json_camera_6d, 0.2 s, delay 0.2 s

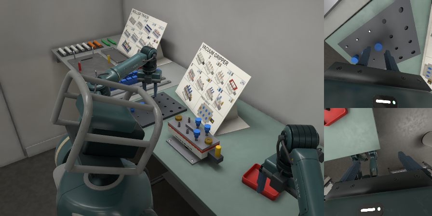R 300 242 767, 1 84 54, 57 44 -69, 110. L -57 -71 1471, 1 84 54, 99 8 -14, 40. Base. Camera 821, -1 -84 -54
{"right": {"position": [0.300, 0.242, 0.767], "rotation": [0.822, -0.313, 0.476, 0.570, 0.444, -0.692], "gripper": 0.110}, "left": {"position": [-0.057, -0.071, 1.471], "rotation": [0.164, -0.539, 0.826, 0.986, 0.080, -0.144], "gripper": 0.040}, "base": [0.000, 0.000, 0.000]}

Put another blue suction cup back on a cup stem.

{"right": {"position": [0.300, 0.242, 0.766], "rotation": [0.822, -0.313, 0.476, 0.570, 0.444, -0.691], "gripper": 0.110}, "left": {"position": [-0.057, -0.057, 1.481], "rotation": [0.164, -0.542, 0.824, 0.986, 0.081, -0.142], "gripper": 0.040}, "base": [0.000, 0.000, 0.000]}
